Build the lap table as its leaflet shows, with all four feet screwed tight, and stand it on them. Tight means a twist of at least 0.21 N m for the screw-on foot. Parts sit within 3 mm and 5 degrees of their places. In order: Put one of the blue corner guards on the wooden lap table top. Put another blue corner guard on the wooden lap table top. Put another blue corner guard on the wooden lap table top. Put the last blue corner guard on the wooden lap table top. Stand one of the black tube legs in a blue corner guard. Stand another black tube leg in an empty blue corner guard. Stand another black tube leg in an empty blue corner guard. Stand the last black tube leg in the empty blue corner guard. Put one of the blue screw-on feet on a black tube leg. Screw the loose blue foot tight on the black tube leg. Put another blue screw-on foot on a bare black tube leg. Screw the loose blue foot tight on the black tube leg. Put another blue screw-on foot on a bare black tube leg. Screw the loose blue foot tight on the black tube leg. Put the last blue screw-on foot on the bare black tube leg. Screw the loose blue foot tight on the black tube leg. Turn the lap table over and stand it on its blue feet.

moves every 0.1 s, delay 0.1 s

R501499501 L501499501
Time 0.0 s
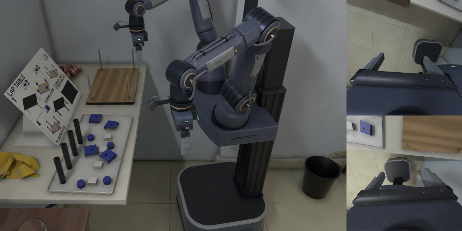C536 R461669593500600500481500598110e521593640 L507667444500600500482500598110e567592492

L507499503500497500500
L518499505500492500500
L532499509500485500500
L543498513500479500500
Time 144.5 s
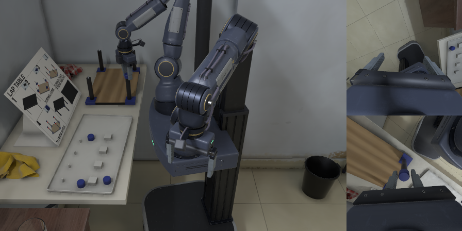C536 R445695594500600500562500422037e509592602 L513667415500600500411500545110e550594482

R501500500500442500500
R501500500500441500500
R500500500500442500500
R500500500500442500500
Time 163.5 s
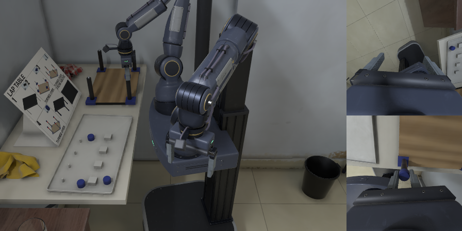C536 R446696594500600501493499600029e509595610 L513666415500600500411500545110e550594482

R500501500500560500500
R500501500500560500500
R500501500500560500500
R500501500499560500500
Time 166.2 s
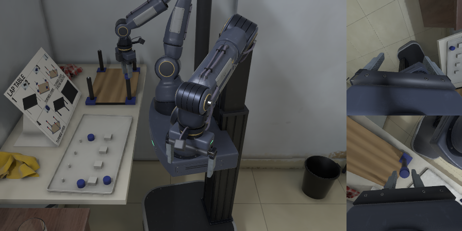C536 R445690594500600500562500422040e513593602 L513666415500600500411500545110e550594482

R492476450500475500500
R490489439500469499500
R489498432500465499500
R489501430499464500500
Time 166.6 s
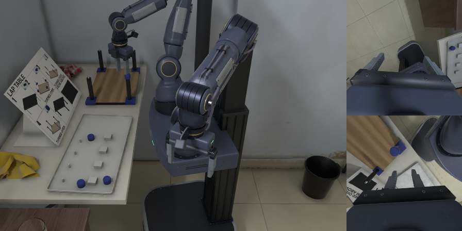C536 R442679576500600500583500445040e509593606 L513666415500600500411500545110e550594482

R490501430499465500500
R490500430499465500500
R489500431499465500500
R489501429499464500500
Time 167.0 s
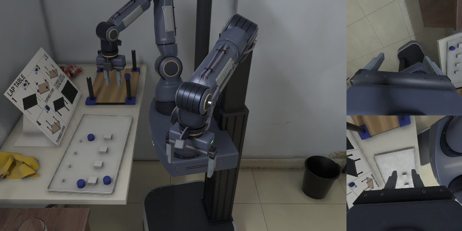C536 R436679548500600501600500491040e483592603 L513667414500600500411500545110e550594482

R488502429499465500500
R487505427499464500500
R487511432500466500500
R488519434500466500500
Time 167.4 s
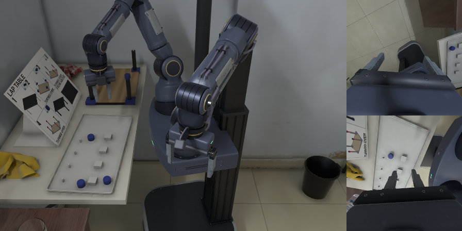C536 R430680519500600500592499540040e458596588 L513667414500600500411500545110e550594482

R489526438499468500500
R491532439499469500500e465534446
R493536440499470501500e471538446
R493538439499470501500
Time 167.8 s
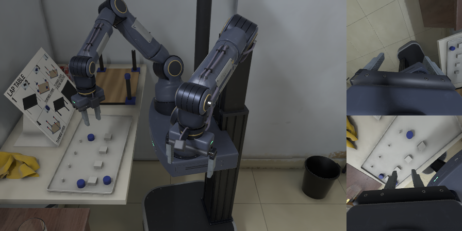C536 R424690493501600501564499577040e440608566 L513667414500600500411500545110e550594482

R493538440499470500500
R493537442499470500500
R492535446499471501500
R492535451499473501500
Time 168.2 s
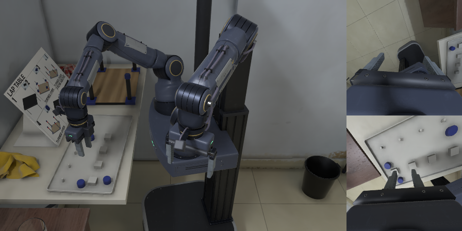C536 R420705469501600501527499596040e432625543 L513667414500600500411500545110e550594482

R494532467499482501500
R497528484499491500500
R498517495
R499506499499499501500
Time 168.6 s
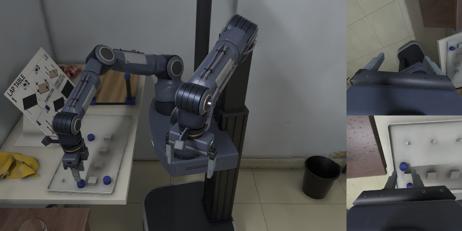C536 R417718454500600501500499600040e433640528 L513667414500600500411500545110e550594482

hold
hold
hold
hold
R501499502
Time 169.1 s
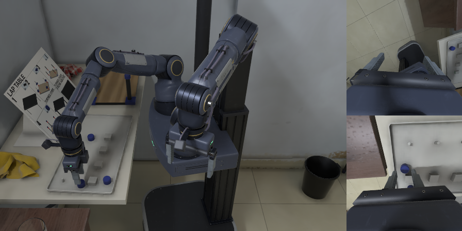C536 R417719454500600500500500600040e433641528 L513667414500600500411500545110e550594482

Re497503502
R500499502
hold
hold
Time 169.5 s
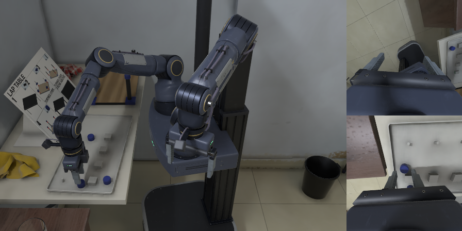C536 R417719454500600500500500600040e432642529 L513667414500600500411500545110e550594482

hold
R501507501
R501515501
R500519501
R500515500
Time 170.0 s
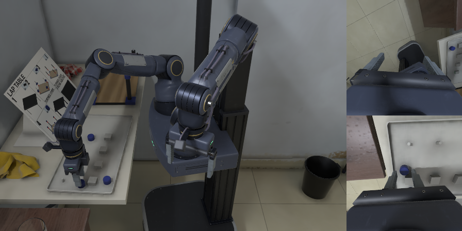C536 R417724454500600500500500600040e432643528 L513667414500600500411500545110e550594482

R501509501
hold
hold
hold
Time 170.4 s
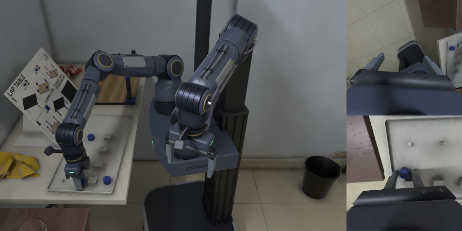C536 R417727454500600500500500600040e431645527 L513667414500600500411500545110e550594482

R500499501500500500460
hold
hold
hold
hold
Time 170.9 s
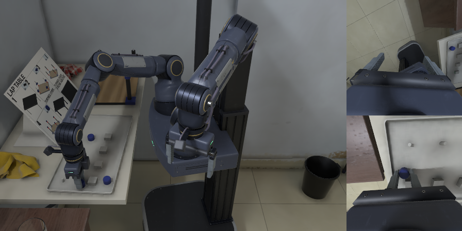C536 R416727454500600501500499600029e431645527 L513667414500600500411500545110e550594482

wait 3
R500485505500498500500
R498473514500494500500
R496471533499486500500
R494479552500478499500e481473550
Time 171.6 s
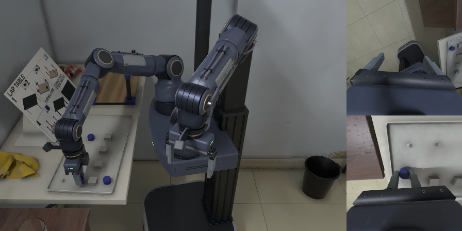C536 R416720457499600500494500600029e430638534 L513667414500600500411500545110e550594482

R491481562500474499500e480475558
R489480565501472500500e484477561
R490480566501471500500
R489481566501471500500
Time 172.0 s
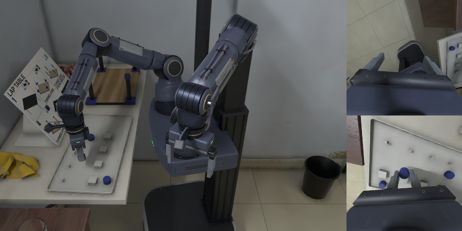C536 R414713479500600499462500593029e425630553 L513667414500600500411500545110e550594482

R488481566500471500500
R488481565500471500500e503488562
R489482563501471499500
R489483564501471500500
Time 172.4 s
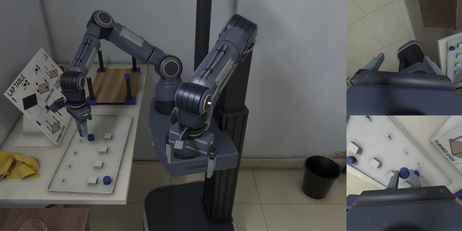C536 R410706506499600499428500570029e426622579 L513667414500600500411500545110e550594482

R490482566501471500500
R491481566501471500500e524490556
R490481567501471500500e528493554
R489482566500471500500
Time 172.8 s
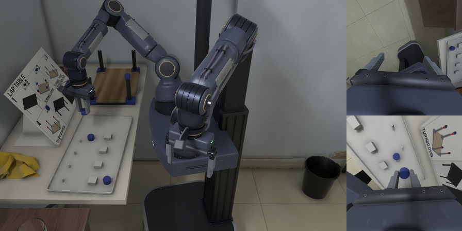C536 R407698532499600500406499535029e435618602 L513667414500600500411500545110e550594482

R488482565500471500500
R488481565501471500500
R489481563501472500500e533496532
R490480564501471500500e532499530
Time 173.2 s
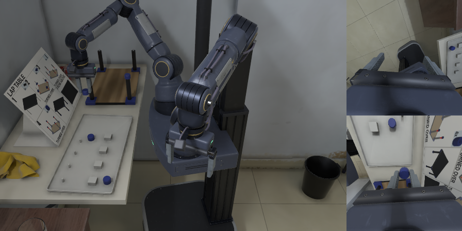C536 R403691559499600499400499495029e450614620 L513666415500600500411500545110e550594482

R492481561500472500500
R493484555500475500500
R495494542501481500500
R497504525501489500500
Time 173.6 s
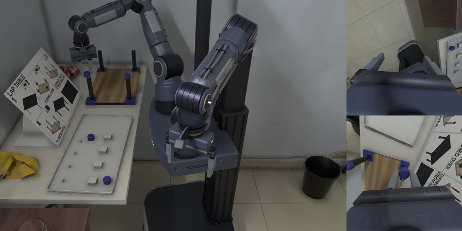C536 R401683585500600499410499457029e464614630 L513666415500600500411500545110e550594482

R499506511501495500500
R500503503
hold
hold
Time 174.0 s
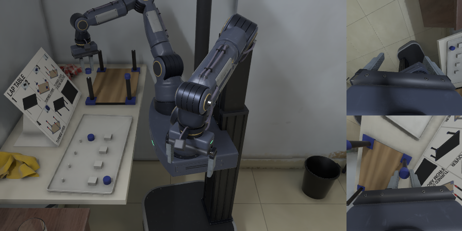C536 R400685592500600500414500448029e466615632 L513666415500600500411500545110e550594482

hold
hold
R501499499
R501499498
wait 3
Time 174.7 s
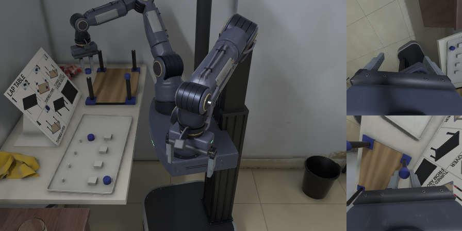C536 R400685591500600500414500448029e465615632 L513666415500600500411500545110e550594482

R498505504
R496510508
R496512507
R498510504
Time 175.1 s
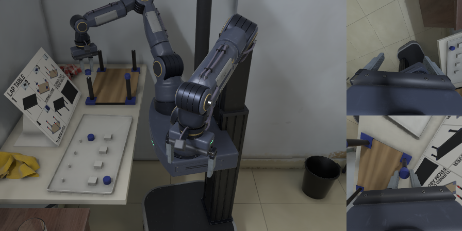C536 R399688593500600500414500448029e465616633 L513666415500600500411500545110e550594482

R500506501
R501502500
hold
hold
hold
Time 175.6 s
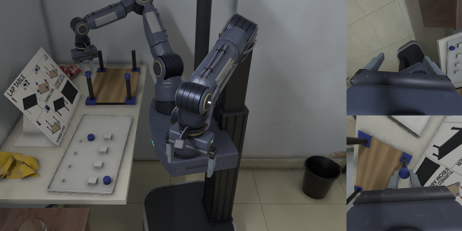C536 R399690594500600500414500448029e464617634 L513666415500600500411500545110e550594482

hold
hold
R501499499
R501499498
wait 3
R500502501
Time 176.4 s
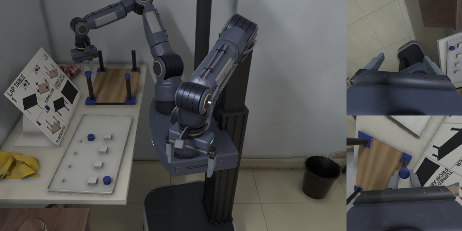C536 R399690593500600500414500448029e464617633 L513666415500600500411500545110e550594482

R500505501
R500506500
R500506500
hold
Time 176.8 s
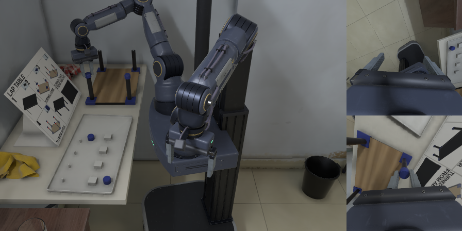C536 R399692593500600500414500448029e463618634 L513666415500600500411500545110e550594482

hold
hold
R500502500500524500500e501497498
R500502501500548500500
R500502501500560500500
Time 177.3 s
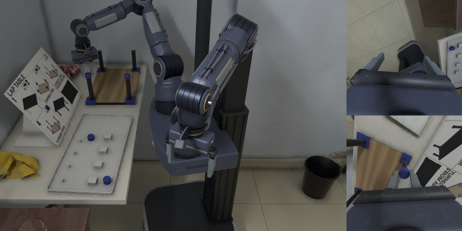C536 R399692593500600500409500458029e463617633 L513667415500600500411500545110e550594482

R501502501500561500500e504487487
R501502500500562500500
R501502500500561500500
R501503500500561500500
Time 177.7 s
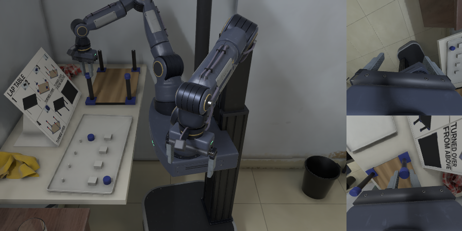C536 R398692593500600500409500541029e465611628 L513667415500600500411500545110e550594482

R501503500500562500500e501491490
R501502500500562500500
R501502500499561500500
R501502500499563500500
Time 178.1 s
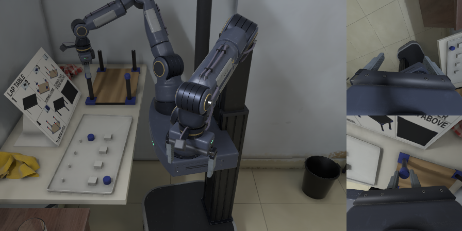C536 R398692593500600500471499596029e466607623 L513666415500600500411500545110e550594482

R501502500500563499500e500495492
R501502500500562499500
R501502500499562500500
R501502500500562500500
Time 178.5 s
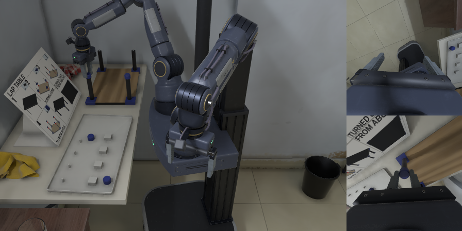C536 R398692593500600500555499583029e466604619 L513667415500600500411500545110e550594482

R501503500500562500500e500497494
R501502500500562500500
R501502499500563500500
R501502499500561500500
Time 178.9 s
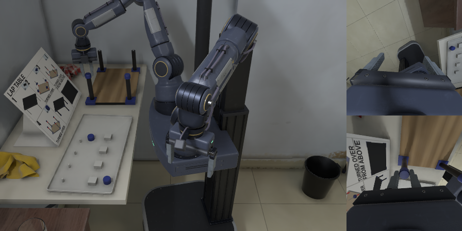C536 R398692593500600500599500511029e466602616 L513667415500600500411500545110e550594482

R501502499499559500500
R501502499499546500500e500499498
R501502499500530500514
R500502499500515500508
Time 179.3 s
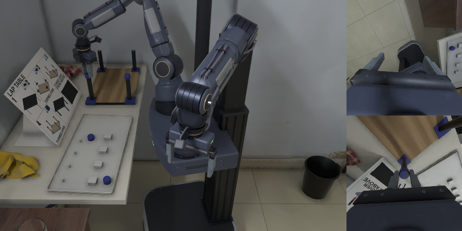C536 R398692594500600500578500438029e467601613 L513666415500600500411500545110e550594482

hold
hold
hold
hold
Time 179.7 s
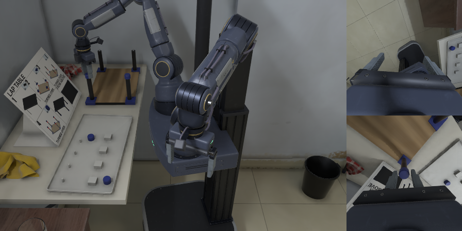C536 R398693593500600500570500428037e466601613 L513667415500600500411500545110e550594482

hold
hold
R501500501500476500500
R501500501500452500500
R501501500500441500500
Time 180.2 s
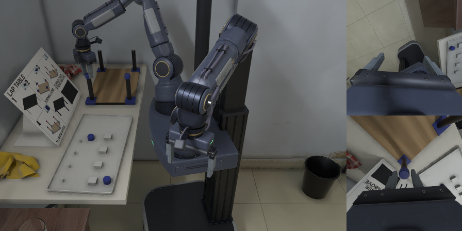C536 R398693593500600500583500445037e466601613 L513666415500600500411500545110e550594482

R501500500500440500500e499505508
R501500500500441500500
R501500500500440500500
R501501499500441500500
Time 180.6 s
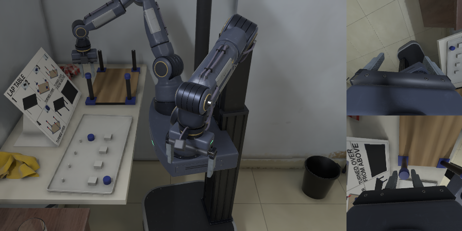C536 R398693593500600500597500526037e466602616 L513666415500600500411500545110e550594482

R500501500500440500500e498506510
R500500500500440500500
R500500501500440500500
R500500500500439500500e498508510
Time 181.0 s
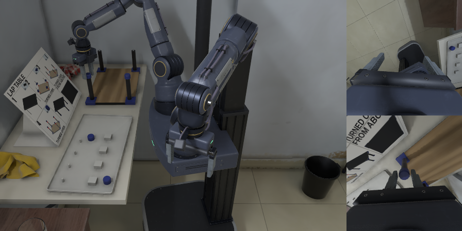C536 R398693593500600500544500590037e466605619 L513666415500600500411500545110e550594482

R501500500500440500500
R501500500500441500500
R501500500500439500500e498509512
R501500500500439500500
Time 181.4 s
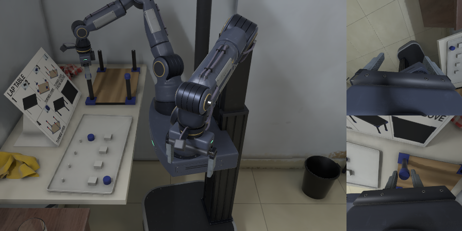C536 R398694593500600500462500592037e465607623 L513666415500600500411500545110e550594482

R501500500500439500500
R501500500500440500500e497513513
R500500500500440500500
R500501500500440500500
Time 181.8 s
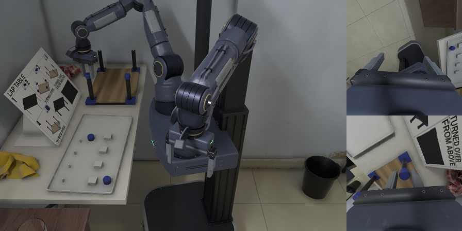C536 R399694593500600500405500531037e464612628 L513667415500600500411500545110e550594482

R500501500500440501500e495515514
R501500499500440501500
R501500500500440500500e495518514
R501500500500440500500
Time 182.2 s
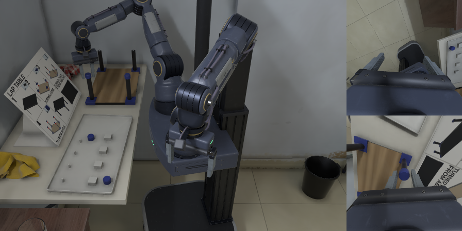C536 R399694593500600500414499448037e463618634 L513666415500600500411500545110e550594482

R500500500500440500500e495520513
R501500500500440500500
R501500500500442500500
R501500500500456500500e495515508
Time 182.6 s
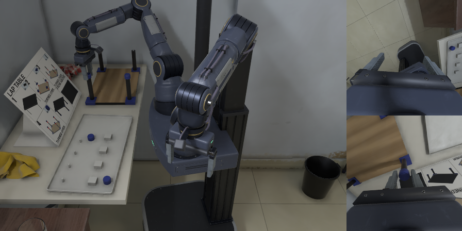C536 R398694594500600499482500402037e461626639 L513666415500600500411500545110e550594482

R500500500500471500483
R500500500500487500500
hold
hold
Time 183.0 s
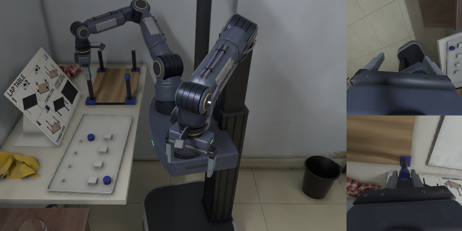C536 R398694594500600500518500402037e459630641 L513666415500600500411500545110e550594482

hold
hold
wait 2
R501499500
hold
